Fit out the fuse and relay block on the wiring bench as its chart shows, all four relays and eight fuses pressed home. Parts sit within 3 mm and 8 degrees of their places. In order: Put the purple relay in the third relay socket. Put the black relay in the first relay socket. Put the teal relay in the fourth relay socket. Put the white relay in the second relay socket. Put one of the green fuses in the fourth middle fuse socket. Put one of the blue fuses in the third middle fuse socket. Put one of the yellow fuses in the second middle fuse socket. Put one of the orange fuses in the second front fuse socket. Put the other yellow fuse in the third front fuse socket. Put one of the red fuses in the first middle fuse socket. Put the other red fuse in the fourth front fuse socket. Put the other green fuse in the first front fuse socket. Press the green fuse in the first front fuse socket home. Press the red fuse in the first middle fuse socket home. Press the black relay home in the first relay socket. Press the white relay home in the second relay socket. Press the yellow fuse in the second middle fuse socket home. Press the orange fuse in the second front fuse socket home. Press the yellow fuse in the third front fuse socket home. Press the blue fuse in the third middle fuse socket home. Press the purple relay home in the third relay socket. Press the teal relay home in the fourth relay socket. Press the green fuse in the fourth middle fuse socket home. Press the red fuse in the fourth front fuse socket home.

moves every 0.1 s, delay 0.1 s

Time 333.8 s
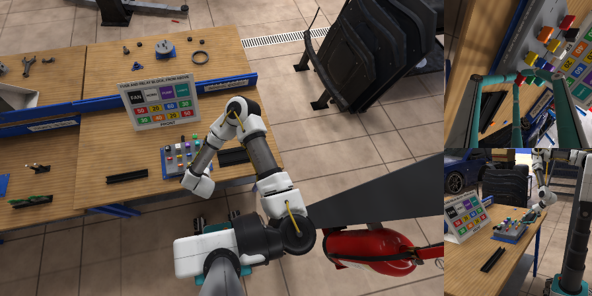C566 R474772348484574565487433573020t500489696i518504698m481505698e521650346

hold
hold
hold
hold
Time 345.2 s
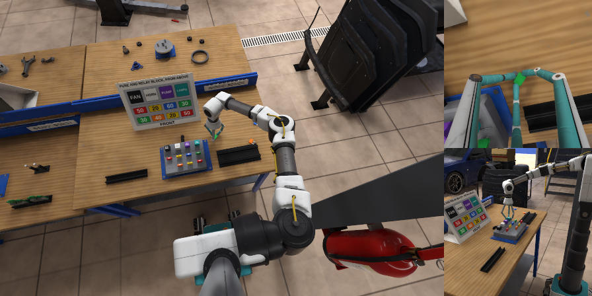C566 R492786395501600500584500446022t500487696i519506698m481505698e561682347

R499496498t500485503i506508501m494509501
R500494499t500488502i507508501m493508501
R500490499t500495501i506505501m494505501
R500486499501500501500i502502501m498502501
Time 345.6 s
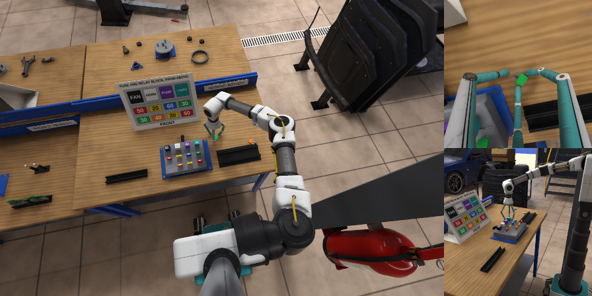C566 R492786395501600500584500446045t500471699i525514699m475514699e561682347

R502483497504500506500
R505482496509500513500i499499500m501499500
R510484493515501522500
R513487491519501529500
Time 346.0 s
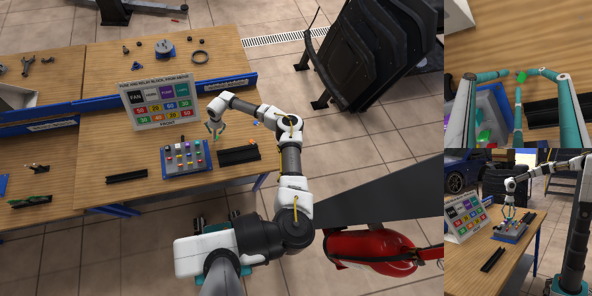C566 R493781395492600506584510446046t500471699i526515699m474515700e569680346

R515491488522501535500e593511458
R516494487523501538500
R515497487523500536500
R514500487520500532500
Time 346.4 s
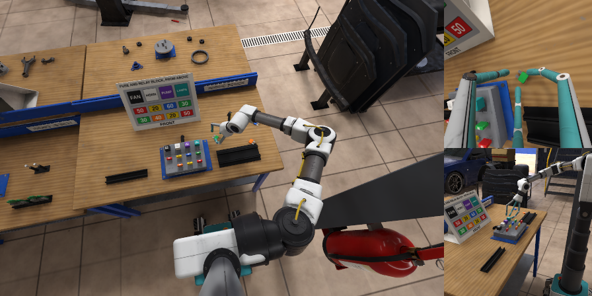C566 R495778394457585530571552453046t500471699i525515699m475515700e596682335

R511503490515500523500
R508505492509501515500
R504504495
R501503496
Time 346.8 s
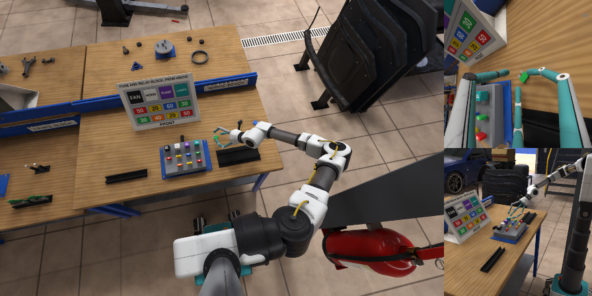C566 R497778392438566542555575463046t500471699i525515699m475515700e610689323

R498500497501500501500
hold
R498499497
hold
R498499497
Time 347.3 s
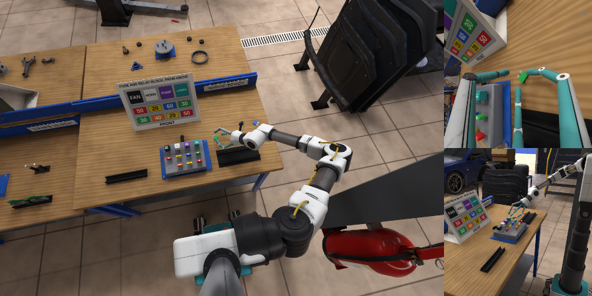C566 R497778392437564543553576464046t500471699i525515699m475515700e611690321

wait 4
R497498496
hold
R497498496
hold
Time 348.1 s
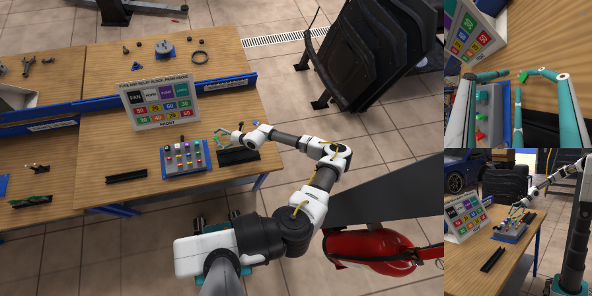C566 R497778392437564543553576464046t500471699i525515699m475515700e612690321

hold
hold
R493502500
R488506503500499500500
R486511504
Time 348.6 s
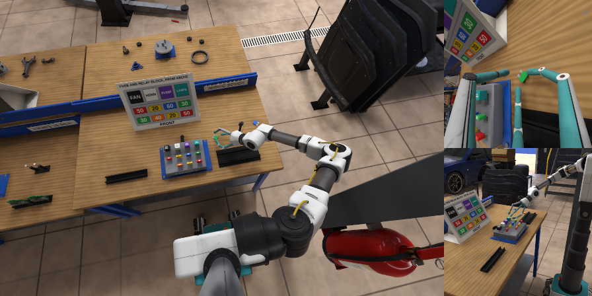C566 R496779392437564543553576464046t500471699i525515699m475515700e611690321

R488514503
R492513501
R495511499t500503500i498499500m503498500
R497507498t500508500i493496500m507496500e496502502
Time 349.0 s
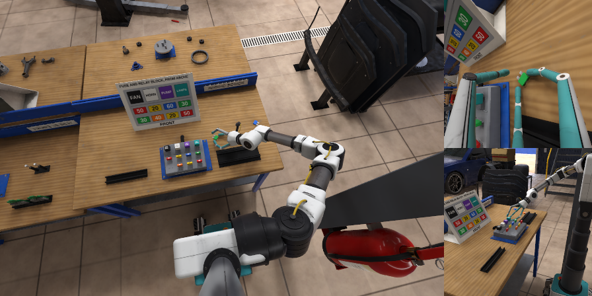C566 R493784394436565542554576464045t500471699i525515699m475515700e607693323

R498504498t500503500i499499500m501499500
R498503498t500505499i493497499m507497498
Rt500509498i488494497m513494497
R497502497t500513496i484492495m517492495
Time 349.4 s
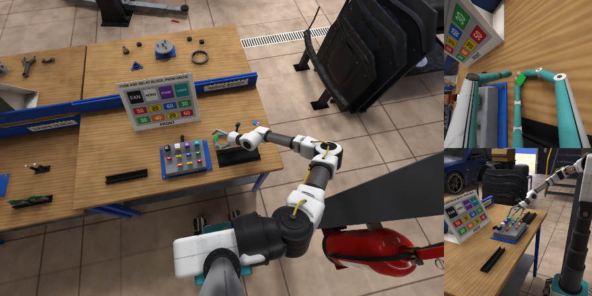C566 R493786394436564542554576464030t500479699i520509699m481510699e606693324

R497501497
R498500497t500503499
hold
R499495497
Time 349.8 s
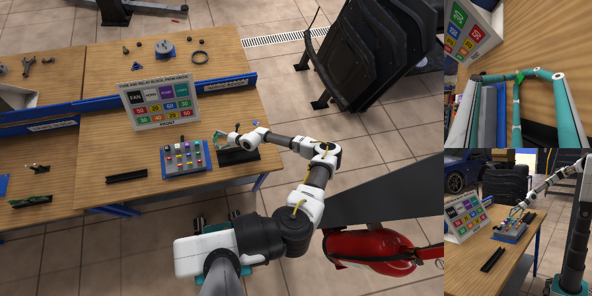C566 R493786394436564542554576464020t500489696i519505698m482505698e606694324

R499491497
R498483497
R497477497
R497472497
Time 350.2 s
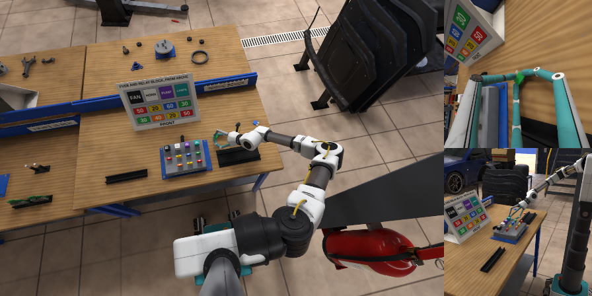C566 R493784394436564542554577464020t500489696i519505698m482505698e606693324

R497471497
R498477497
hold
hold
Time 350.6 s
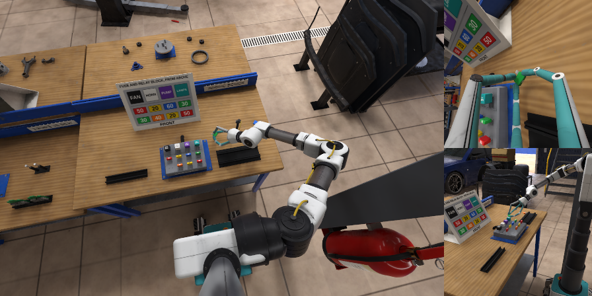C566 R493776394436564542554576464020t500489696i519505698m482505698e609689324

hold
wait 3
R498497498501499499500
R496490496503498497500
R493481492506495495500
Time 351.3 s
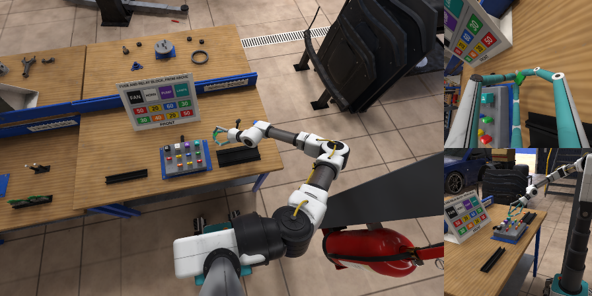C566 R493775394436565542554576464020t500489696i519505698m482505698e609689324

R486474487511491489500
R479471482517486484500
R471472477522482478500e489490513
R466474472525479475500
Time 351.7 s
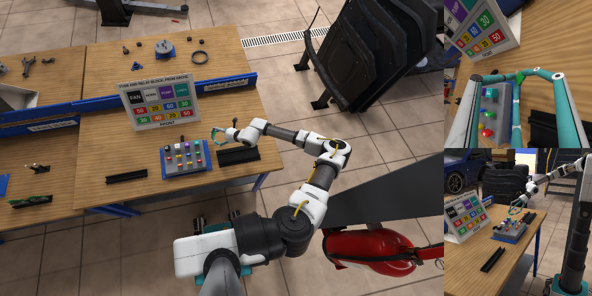C566 R489769391439566543564574478020t500489696i519505698m482505698e609687324

R463476469526477473500
R464481467525477472500
R463484465524476471500
R462486464523476470500e453487532
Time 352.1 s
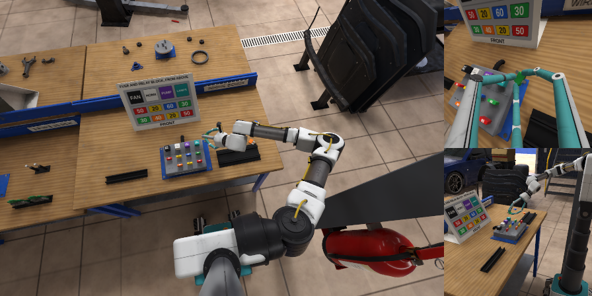C566 R479762382447570548583553515020t500489696i519505698m482505698e602685331

R460489463523475470500e444485533
R459491464522475470500e436483533
R459495464521474469500
R459497464519474469500
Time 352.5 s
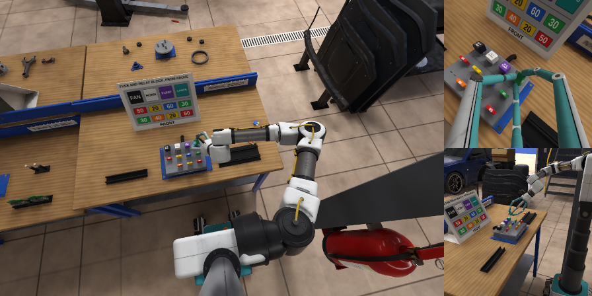C566 R468758371456572553586516549020t500489696i519505698m482505698e584681342

R460498465518474468500
R460498465518474468500
R460499464517474467500
R460501463516474467500
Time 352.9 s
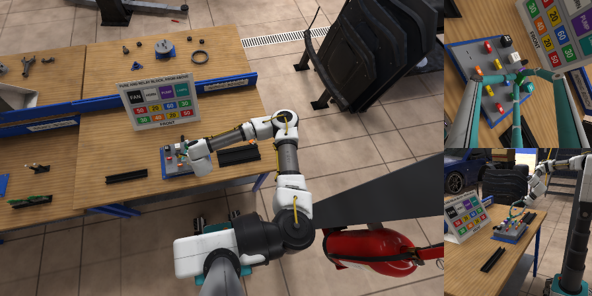C566 R455757360466574558565475571020t500489696i519505698m482505698e559674349

R460505463515474466500
R461508464513474466500
R464510466512475467500
R468512469510478470500
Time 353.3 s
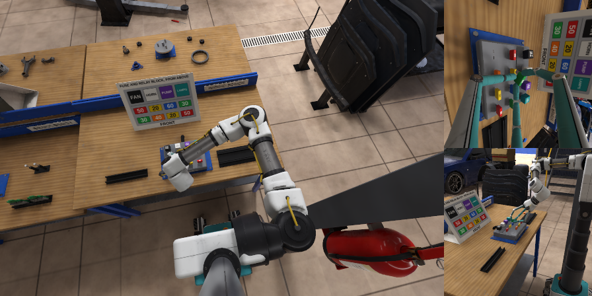C566 R444759349476575562526443578020t500489696i519505698m482505698e529668348

R474516475508483477500
R480519481505488484500
R489518489
R495515494
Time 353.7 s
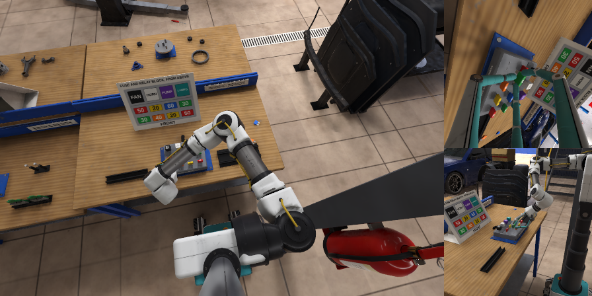C566 R436764341484574566491433573020t500489696i519505698m482505698e509667341

R499511498500499499500
R500507498
hold
hold
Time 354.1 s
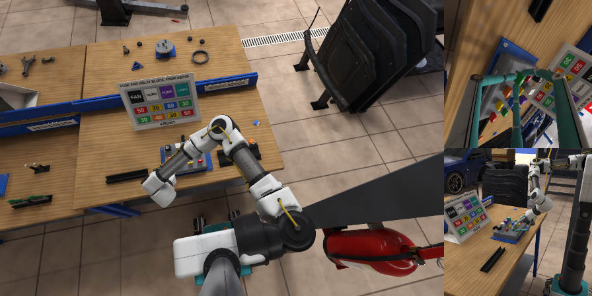C566 R435768340485574566487433573020t500489696i519505698m482505698e506669340

hold
hold
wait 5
R501500500
R501500501
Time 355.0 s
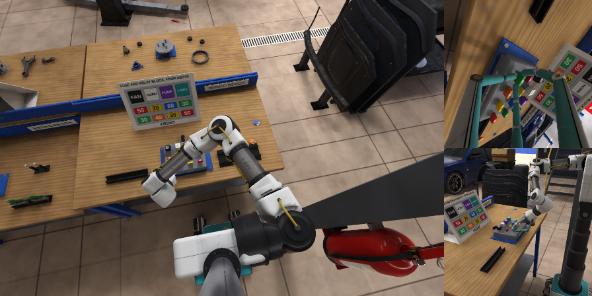C566 R435769339485574565487433573020t500489696i519505698m482505698e506669339

hold
hold
R500499499
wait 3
R499501499
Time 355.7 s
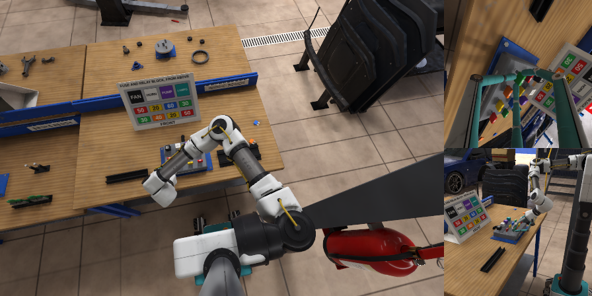C566 R435769340485574565487433573020t500489696i519505698m482505698e506669340

R498502499
R498504499
R499504499
R500505499
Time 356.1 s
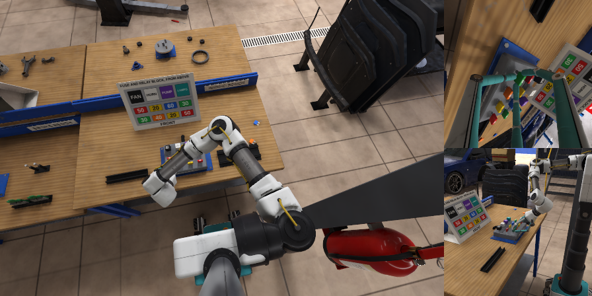C566 R435770340485574565487433573020t500489696i519505698m482505698e506670339

R500506499
hold
R499503499
hold
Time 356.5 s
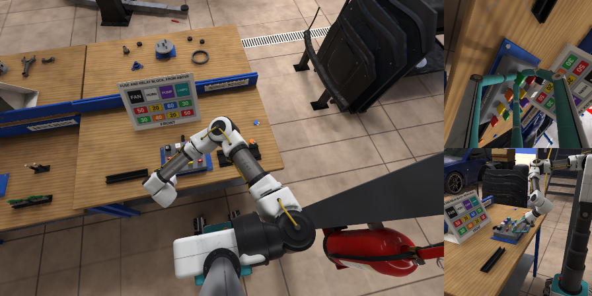C566 R435771340485574566487433573020t500489696i519505698m482505698e506671339

hold
R500501500
hold
hold
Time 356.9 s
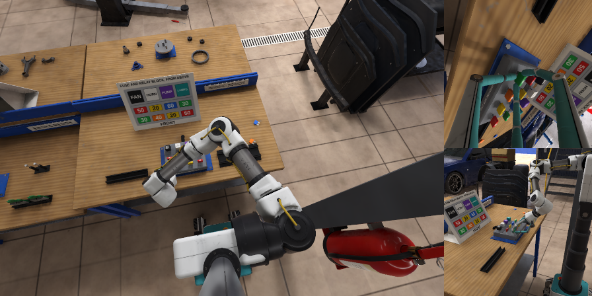C566 R434772340485574566487433573020t500489696i519505698m482505698e506671339

hold
Ri486497496
hold
hold
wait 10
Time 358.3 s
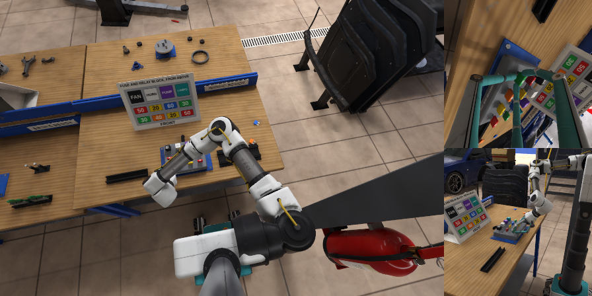C566 R434772340484574566487433573020t500489696i519505698m482505698e506671339

hold
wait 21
R500501498
R500503498t500503499i482495495m518495494
R500504497t500498501i488498497m512498497
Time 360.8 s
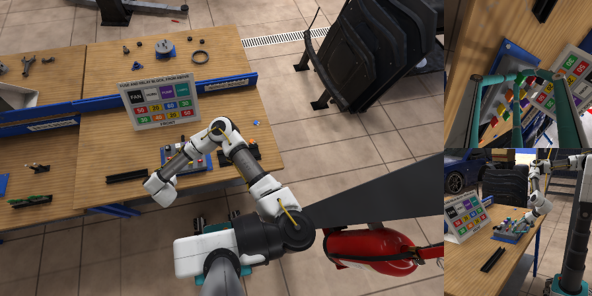C566 R434772340484574566487433573020t500489696i519505698m482505698e506671339

R500504497t500488503i499505500m501505500
R500502497t500481504i506509502m493509502
R500499498t500482503i507508501m492508501
R500496498t500479504i506506501m492506501
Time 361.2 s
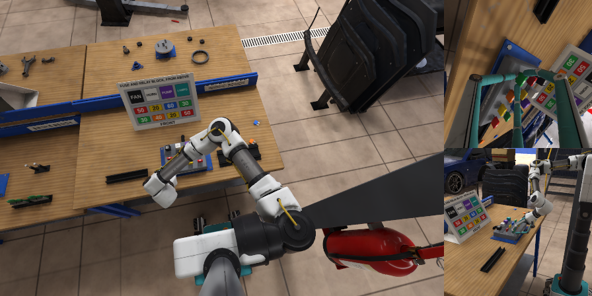C566 R434773340484574566487432573027t500487696i521510699m480510699e505672339

R500493497t500478504i502502500m497502500
R500489498t500478504
R499485499t500479503i500499500
R499481500t500482502
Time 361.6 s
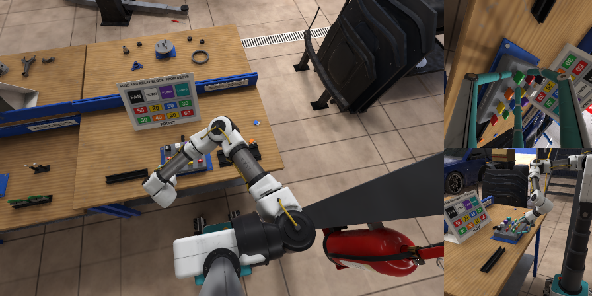C566 R434770340484574566487433573045t500474698i526516699m473515700e506670339

R499479500499500499500t500497501i498498500m502499500
R500480500494500498500t500511500i493496500m507496500
R500483501487500497500t500513499i490494500m510494500
R499486503478500495500t500513499i490494500m510494500
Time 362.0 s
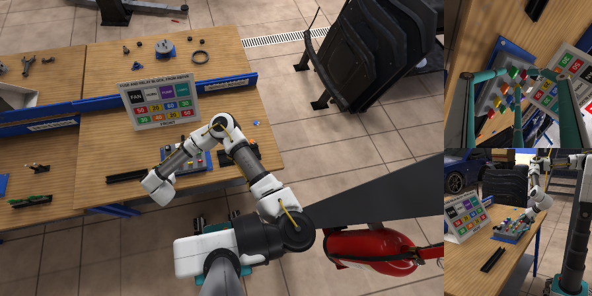C566 R435764340485575564486434574046t500466700i523513699m476514699e507666341

R498488506472500494500t500513499i490494500m510494500
R497491508467500493500t500512500i496498500m504498500
R495494508465500493500t500510500i496498500m505498500
R495497508466500494500t500504500m503498500
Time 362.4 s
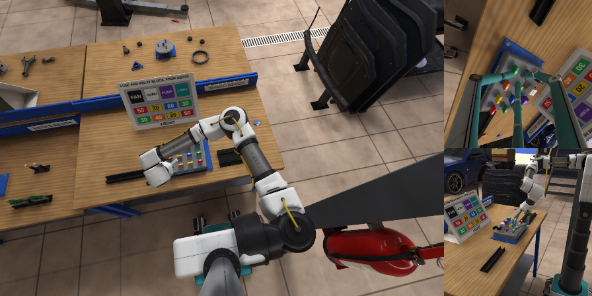C566 R435762340491591541483458589016t500484699i511506699m488507700e517664345

R496500506470499495500t500503499i495497499m505497499
R497503504478499496500t500510496i485492494m514492494
R498504502485499497500t500503500i497498499m504498499
Rt500498502i504503502m496502502
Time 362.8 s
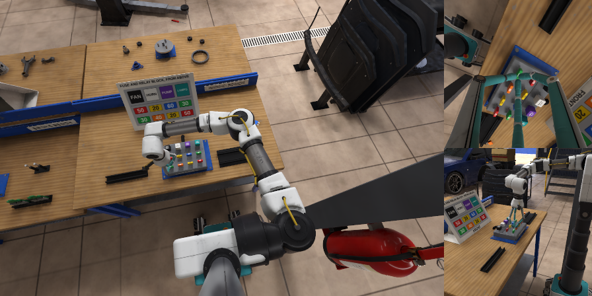C566 R434762339498600507481493598000t500492698i505502698m495503698e522670346

hold
Rm497502501
Rt500499500
hold
hold
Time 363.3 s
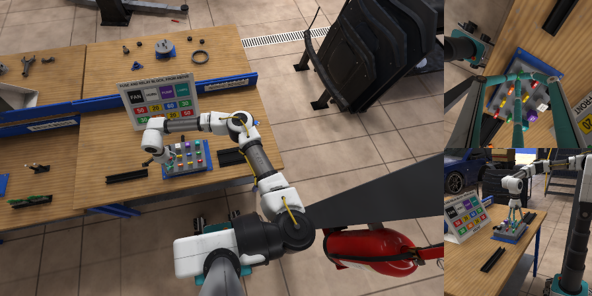C566 R434763339499600500480500598008t500489700i509505700m491505700e522672345

hold
R500505499
R500510499
R500515499
R499516499
R499518499
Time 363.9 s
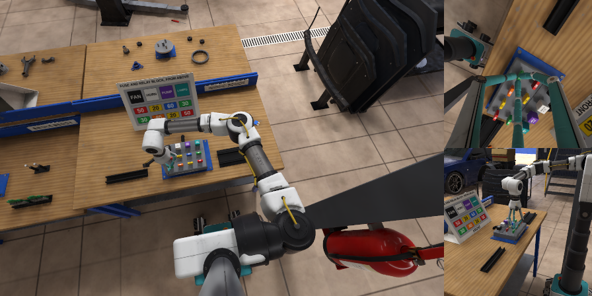C566 R434765339499600500480500598008t500489700i509505700m491505700e521674345

R499519499
R500519499
R500513499
R500502499i503502503m499503503
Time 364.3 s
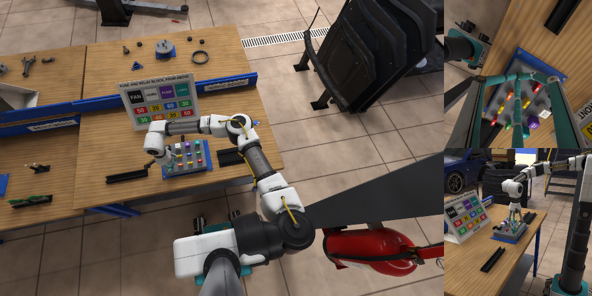C566 R433769340499600501480499598005t500489700i507504698m492503698e520676345

R500490502
R498484514i503502503m498503503
R495481526i503502502m498503502
R493487532i500500499m500500499
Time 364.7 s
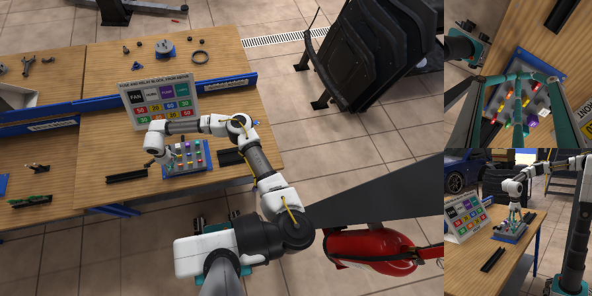C566 R434768341499600501480499598009t500489700i510505700m491506700e521675345

R492497530
R494508520i499499499m500499499
R496515510
R498519502
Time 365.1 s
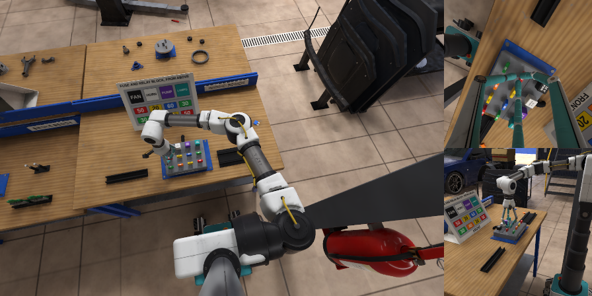C566 R432765351499600500480500598009t500489700i510505700m491506699e519674344

R498520500
R499518499i500502501
Rm498502502
R500502500
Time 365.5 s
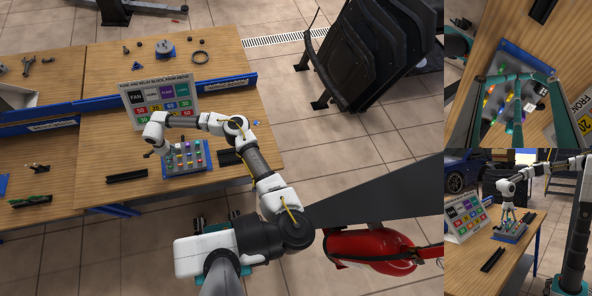C566 R431769353499600501480499598005t500489700i507503698m492503697e518676344

R499492504i503504503m498503503
R496483520m498504503
R492478537i503504502m498504503
R490482543i500499500m500501500
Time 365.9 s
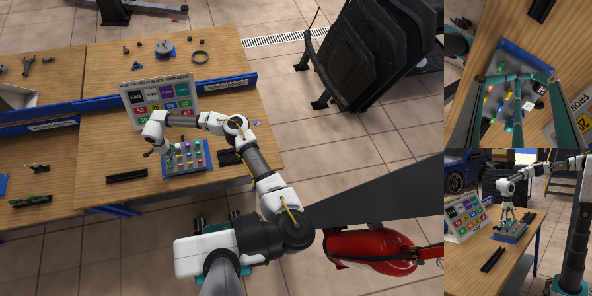C566 R431768354499600500480499598009t500489700i509506700m491506700e517675344

R491493540m501498499
R494507527
R497517514
R499522504
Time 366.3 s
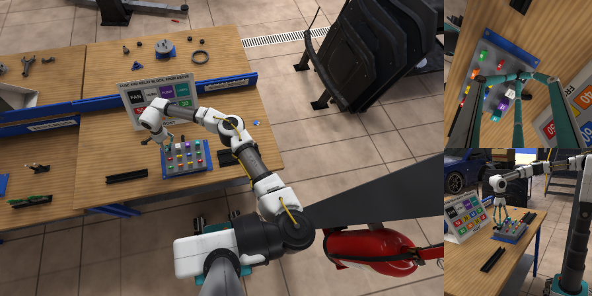C566 R428764367499600500480500598009t500489700i510505700m491506700e512674341

R499523500
R500523500i500501500m499502501
R500518500m498503501
R500508500m498504502
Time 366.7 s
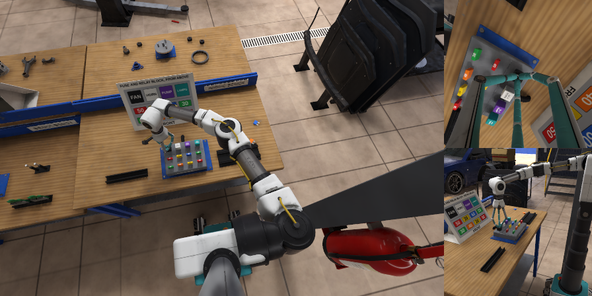C566 R427768370499600500480500598005t500491698i507504698m492503698e510676342

R503496502t500501500i497498500m503500500
R516489504t500507498i490494497m511495497
R530484506t500513495i482490492m518491492
R538485505t500497502i504502502m496503502
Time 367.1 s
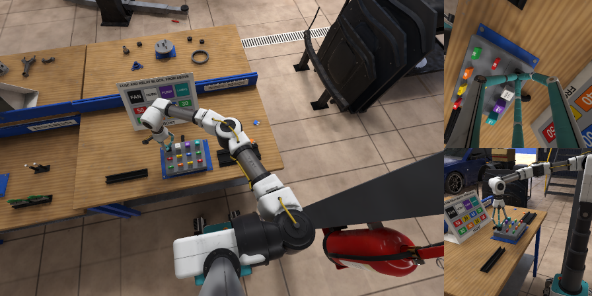C566 R429767369499600500480500598000t500493698i505503698m495503698e512676341

R537493505
R525507503
R512516501
R503521499i501501500
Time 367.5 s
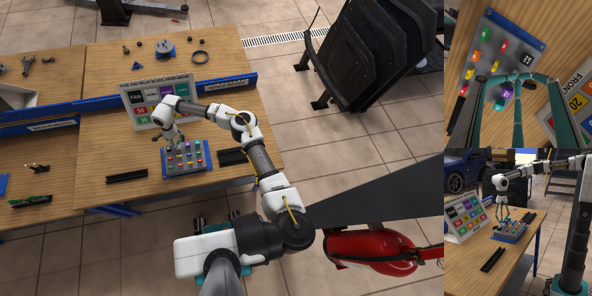C566 R440765371499600501480499598007t500490700i508504700m491505700e525673346

R500523499t500499500
R500523499
R500517500m499499501
R500507499m499499501
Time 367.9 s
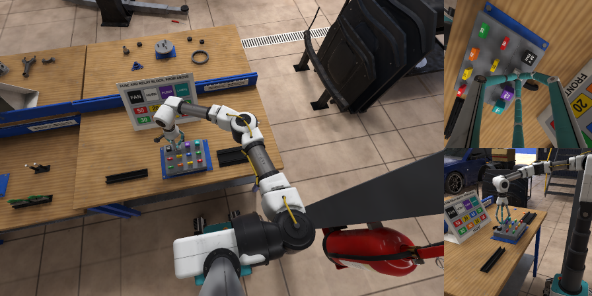C566 R440768373498600501480499598006t500491699i508505699m492506699e524675347

R501496495t500503499i494497498m505496498
R504490479t500508497i488493495m511493495
R508486462t500511496i485491494m514491494
R509487452t500496502i504502502m496503502
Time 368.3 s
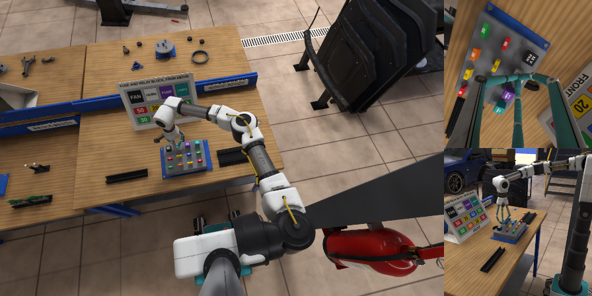C566 R441768370499600500480500598000t500494698i505503697m495503697e526675346

R509494454
R505499469
R502501484
hold
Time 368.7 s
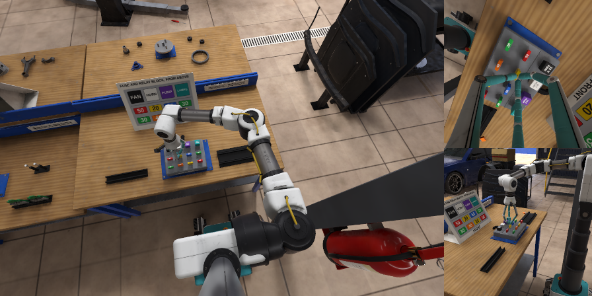C566 R444765356499600501480499598007t500490699i508505699m491505699e532673348

hold
hold
hold
hold
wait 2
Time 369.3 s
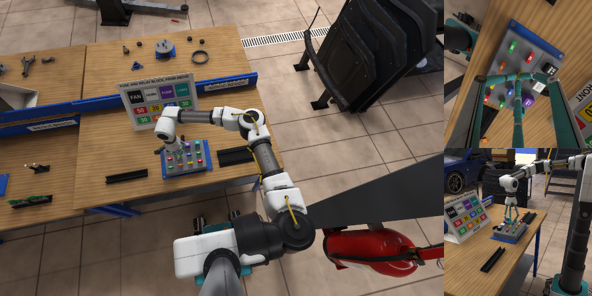C566 R444765355499600500480500598007t500490700i508505699m491505699e532673348

R499499498
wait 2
R499506498
R499513498
R499519498
R499520498
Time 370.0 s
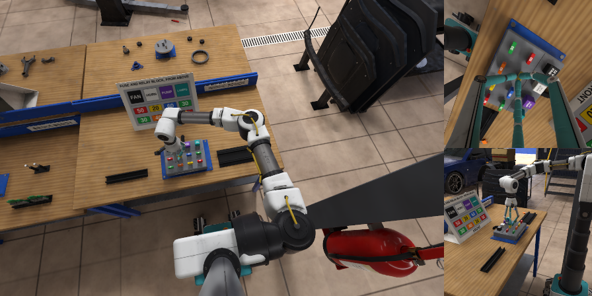C566 R444767355499600500480499598007t500490700i508504699m491505699e531674348

R500518499i501502501
R501514499m499502502
R502501499i503503503m499502503
R502490495
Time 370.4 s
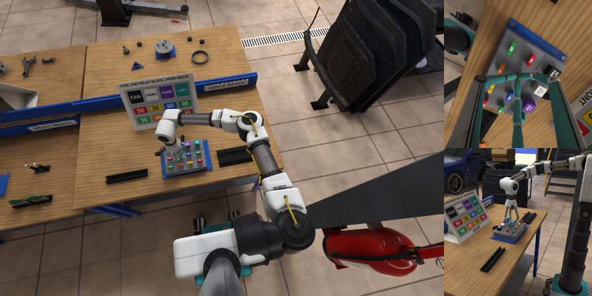C566 R443769355498600501480499598005t500490700i507503697m492504697e530675348

R504484485i503503503m498502504
R506481472m497501502
R508487465i500499500m500499500
R508496466i499499499m501499498
